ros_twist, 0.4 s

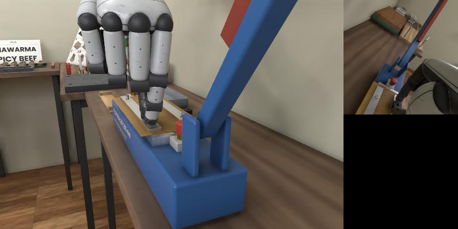R 517 -166 103, 2 -1 -100, -11 -99 1, 6, tips 22 47 176, 22 85 179, 9 65 89, -14 61 80, -32 59 72. Base. Camera 411 -507 205, 37 88 -31, 92 -39 0

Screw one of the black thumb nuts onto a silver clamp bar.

twist: {linear: {x: 0.000, y: 0.000, z: 0.001}, angular: {x: 0.01, y: 0.00, z: -0.12}}
gripper: {position: 0.000}
thumb: {thumb_x: -0.004, thumb_y: -0.001, thumb_z: 0.000}
index: {index_x: 0.000, index_y: 0.000, index_z: 0.000}
middle: {middle_x: 0.000, middle_y: 0.000, middle_z: 0.000}
ring: {ring_x: 0.001, ring_y: 0.004, ring_z: -0.003}
little: {little_x: 0.000, little_y: 0.000, little_z: 0.000}
cmd_vel: {linear: {x: 0.000, y: 0.000}, angular: {z: 0.000}}
